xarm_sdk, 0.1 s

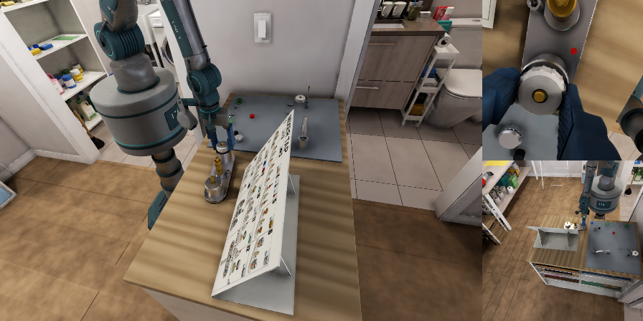R 412 -179 77, 0 0 -100, -100 -5 0, 44. Base. Camera 694 -761 615, -23 68 -70, 97 24 -8
arm.set_servo_cartesian([412.3, -179.3, 77.4, 179.8, -0.1, -87.1])
arm.set_gripper_position(414)
base.move(0.0, 0.0, 0.0)

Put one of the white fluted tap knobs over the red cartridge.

arm.set_servo_cartesian([412.8, -179.3, 75.2, 179.8, -0.2, -87.1])
arm.set_gripper_position(358)
